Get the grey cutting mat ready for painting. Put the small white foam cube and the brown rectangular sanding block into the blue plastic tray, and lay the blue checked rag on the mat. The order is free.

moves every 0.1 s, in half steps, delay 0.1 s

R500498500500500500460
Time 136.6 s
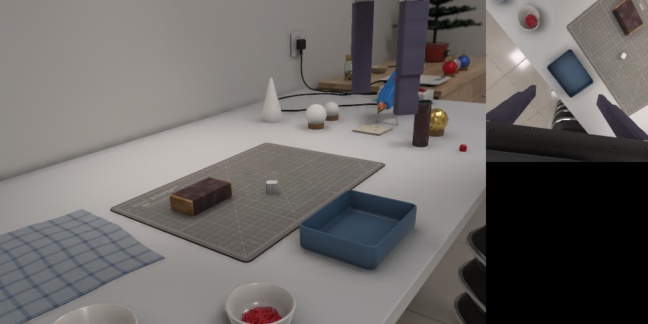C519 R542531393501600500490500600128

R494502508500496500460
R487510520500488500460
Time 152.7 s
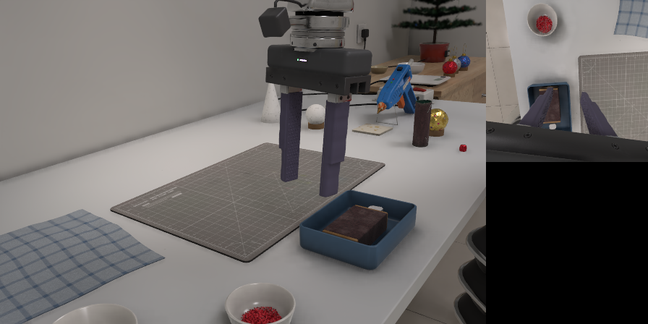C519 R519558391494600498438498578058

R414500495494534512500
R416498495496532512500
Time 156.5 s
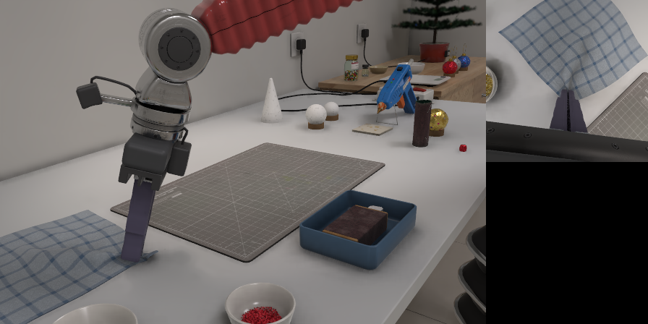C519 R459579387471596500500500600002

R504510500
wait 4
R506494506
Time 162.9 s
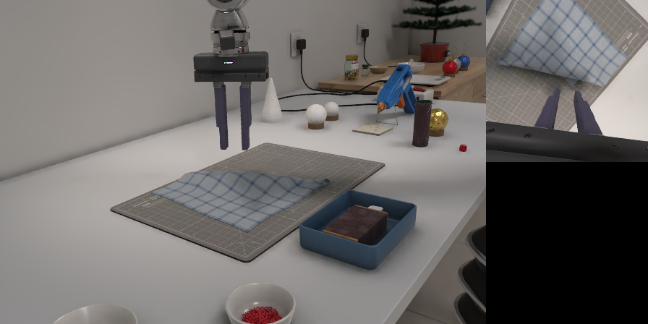C519 R493565461500600499401500516030

R492518494
hold
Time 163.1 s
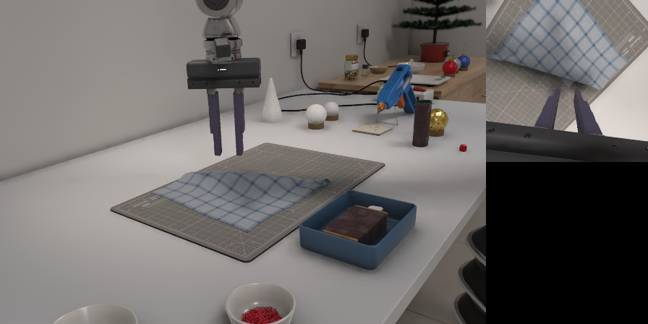C519 R491569460501600500401501511030

hold
hold
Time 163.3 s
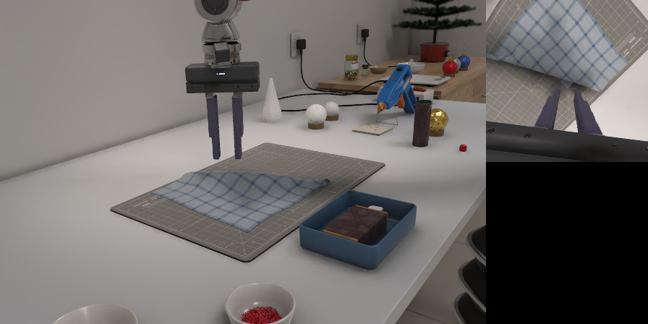C519 R490569460500600500401500511030

hold
R502514496500500500494
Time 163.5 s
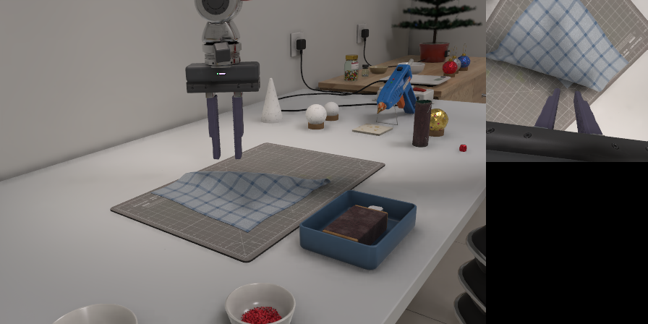C519 R490569460500600500401500511030

R502530490
R500532488
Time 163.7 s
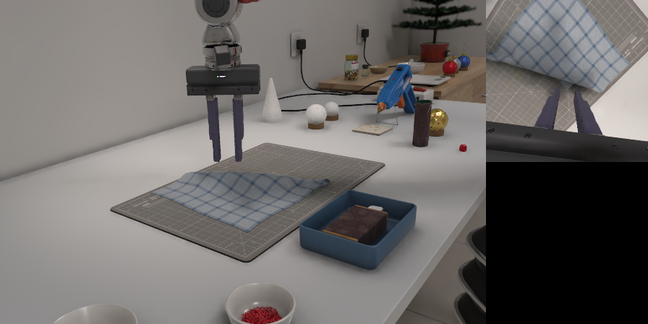C519 R491572460500600500401500511030

R500524488
R500518486
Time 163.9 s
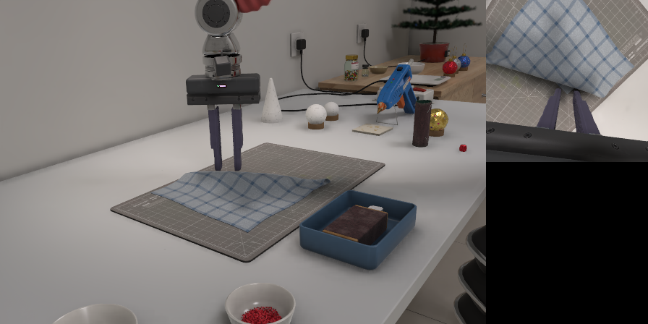C519 R490575458500600500401500511024

R500514486
R500512490
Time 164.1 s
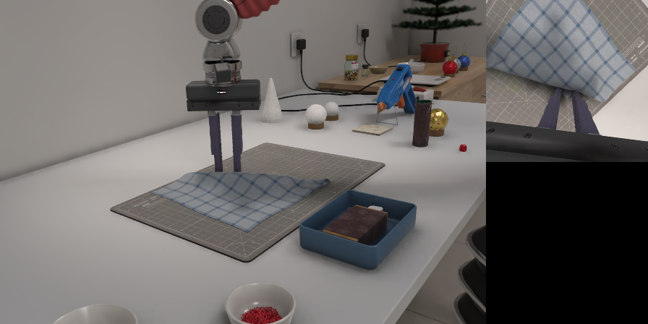C519 R490577457500600500401500511024

R502514494498498500476
R502510496
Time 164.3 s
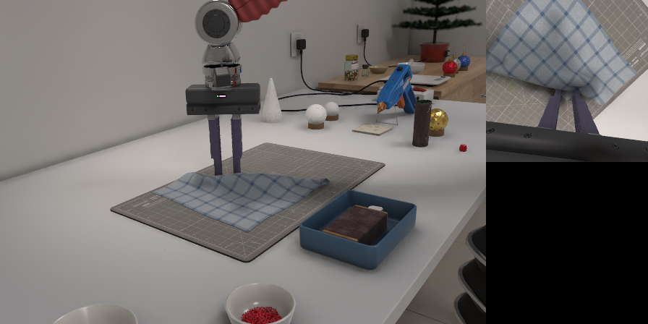C519 R490578456500600500401500511024

R504512498
hold
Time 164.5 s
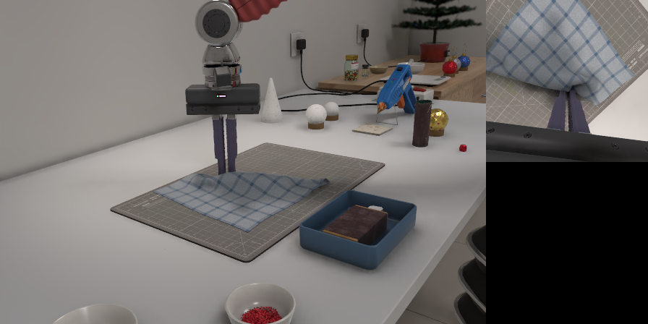C519 R490579455499600499401499510007

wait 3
R506500502
R508488506
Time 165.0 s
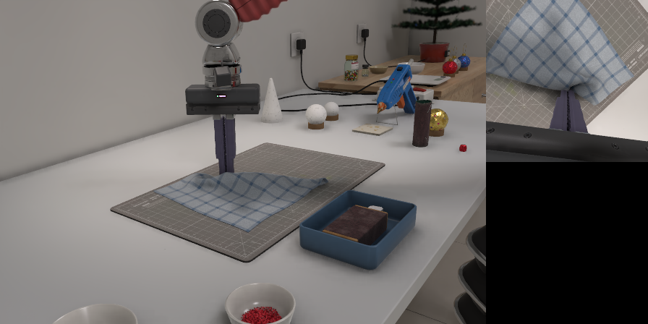C519 R490579455499600499401499510002

R513482518
R515480530
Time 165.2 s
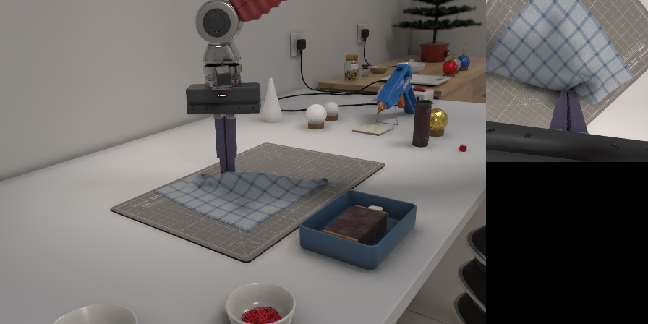C519 R490578456500600499401500510002

R517486539
R519492543
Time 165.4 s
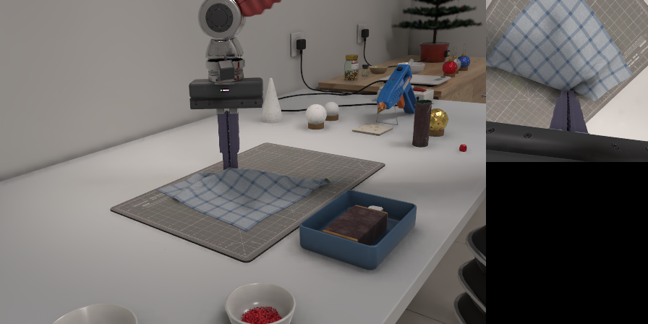C519 R492576459500600499401500510002

R519496541
R515498536502500500500
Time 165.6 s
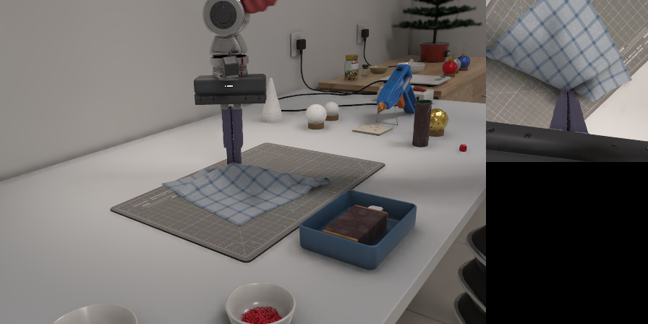C519 R494575463500600499401500510002

R509498522
hold
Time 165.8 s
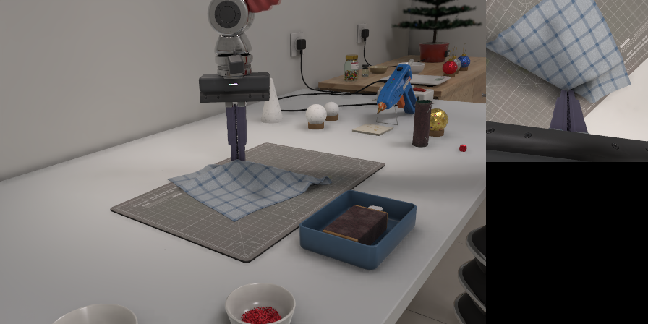C519 R495575467500600499401500510002

hold
hold
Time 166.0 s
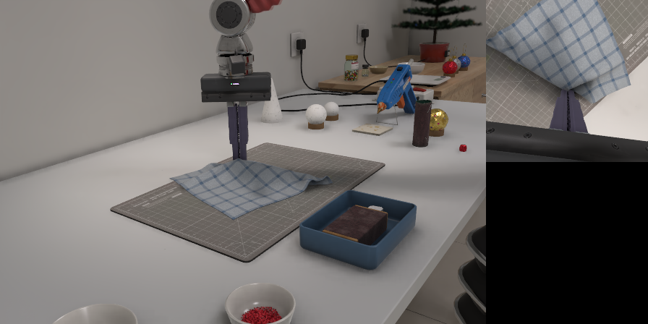C519 R496575468500600500401500510002

hold
R500506500
R500514500500500500528
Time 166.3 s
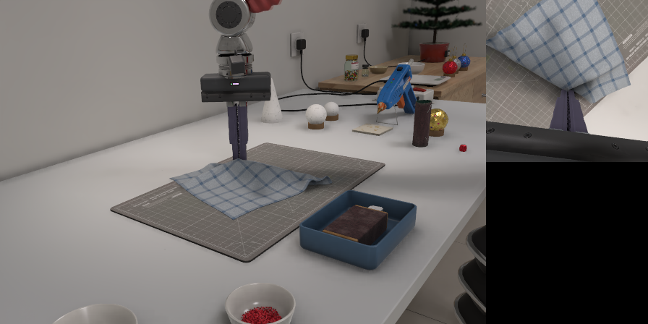C519 R496575468500600500401500510002

R502512500
hold
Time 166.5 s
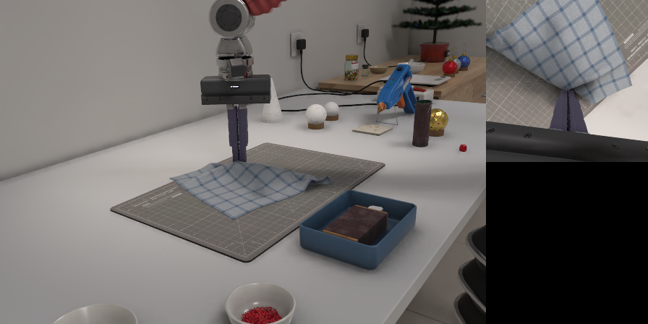C519 R496577468500600500401500510002

hold
hold
